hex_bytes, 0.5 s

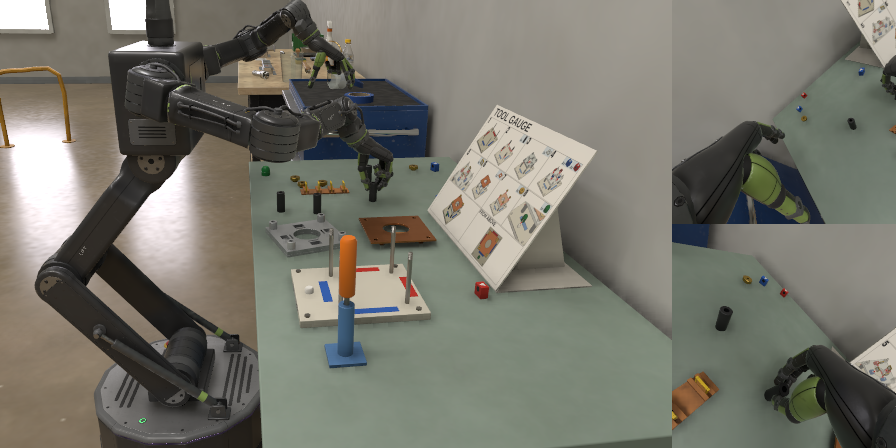R 105 472 1444, 0 100 0, 92 0 40, 12, tips 15 32 124, 24 58 125, 6 59 125, -10 40 65, -21 39 58. L -11 268 1760, 0 100 0, -100 0 -5, 96, tips 15 12 123, 24 -105 124, 6 -106 125, -10 -40 66, -21 -39 60. Base. Camera 517, 1 37 93, 100 -2 0

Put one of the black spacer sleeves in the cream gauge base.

73F7AE6D3800800800FFF7F57E78087F47FC7FB8008008008017FE7CF7FD8017E5800800800800800800000800800800800800800800800800800800800800800800800800800
